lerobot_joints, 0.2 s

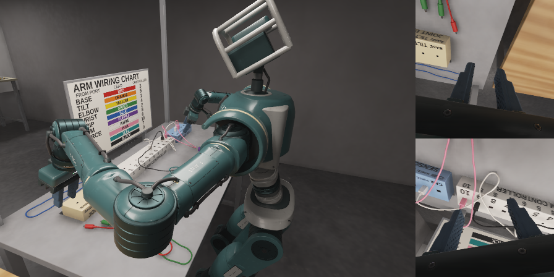R joints 55 72 -52 133 56 -90 27, 430 -313 178, 50 -14 -86, -35 87 -35, 63. L joints 87 84 -78 112 84 -81 28, 446 412 212, 34 0 -94, 1 100 0, 30. Torso joints 403. Base. Camera -63 753 598, 30 -87 -39, -94 -33 3
{"right_j1.pos": 54.7, "right_j2.pos": 72.1, "right_j3.pos": -51.6, "right_j4.pos": 132.7, "right_j5.pos": 55.8, "right_j6.pos": -89.9, "right_j7.pos": 27.5, "right_grip.pos": 57, "left_j1.pos": 87.3, "left_j2.pos": 83.7, "left_j3.pos": -77.8, "left_j4.pos": 111.7, "left_j5.pos": 83.9, "left_j6.pos": -81.1, "left_j7.pos": 27.8, "left_grip.pos": 27, "t1.pos": 402.8, "forward.pos": 0.0, "left.pos": 0.0, "turn_left.pos": 0.0}

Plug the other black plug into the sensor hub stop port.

{"right_j1.pos": 57.9, "right_j2.pos": 64.3, "right_j3.pos": -57.0, "right_j4.pos": 133.5, "right_j5.pos": 54.1, "right_j6.pos": -102.6, "right_j7.pos": 16.6, "right_grip.pos": 27, "left_j1.pos": 87.3, "left_j2.pos": 83.7, "left_j3.pos": -77.8, "left_j4.pos": 111.6, "left_j5.pos": 84.0, "left_j6.pos": -81.1, "left_j7.pos": 27.8, "left_grip.pos": 27, "t1.pos": 402.8, "forward.pos": 0.0, "left.pos": -0.1, "turn_left.pos": 0.0}
